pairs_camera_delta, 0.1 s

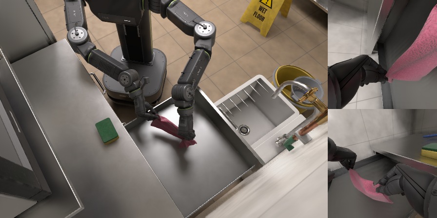R -37 32 1106, 74 47 48, -27 86 -42, 0, tips 13 32 106, 19 41 105, 7 41 107, -8 36 47, -18 35 43. L 113 118 1054, 50 59 63, 41 -80 43, 0, tips 13 -37 105, 22 -42 106, 4 -35 104, -8 -35 49, -18 -34 44. Camera 1141, 0 -43 -90

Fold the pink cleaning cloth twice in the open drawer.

R: position x=-16 y=+19 z=-7 rotation rx=-0.8 ry=+1.0 rz=+1.2 thumb thumb_x=+1 thumb_y=+21 thumb_z=-8 index index_x=-2 index_y=-8 index_z=-4 middle middle_x=-3 middle_y=-11 middle_z=-6 ring ring_x=+0 ring_y=-1 ring_z=+0 little little_x=+0 little_y=-1 little_z=+0 | L: position x=-22 y=+25 z=-11 rotation rx=-2.1 ry=+2.2 rz=-1.1 thumb thumb_x=+1 thumb_y=-15 thumb_z=-6 index index_x=-5 index_y=+9 index_z=-4 middle middle_x=+0 middle_y=+2 middle_z=-2 ring ring_x=+0 ring_y=-1 ring_z=-1 little little_x=+1 little_y=-1 little_z=-1
